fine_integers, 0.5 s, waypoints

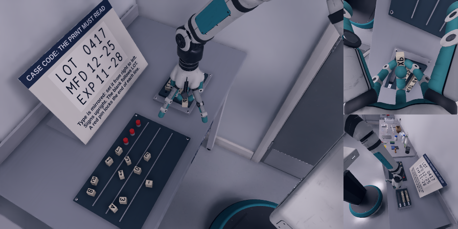R 591 38 80, -6 9 -99, 97 -21 -7, 88, tips 0 -119 127, 112 -36 129, 10 13 147, 13 -17 94, -16 -5 147. Base. Camera 194 454 849, 41 -37 -83, -66 -75 0
59108,3753,7989,-23700,-19014,-132,8801,0,-11859,12690,11176,-3635,12927,1040,1278,14670,1262,-1673,9365,-1632,-463,14669,0,0,0

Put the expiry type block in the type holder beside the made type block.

64115,-6519,6530,-26741,-14735,-427,7344,0,-11871,12678,11157,-3669,12948,557,802,14328,1258,-1680,9420,-1082,-101,14359,-14,-7,0
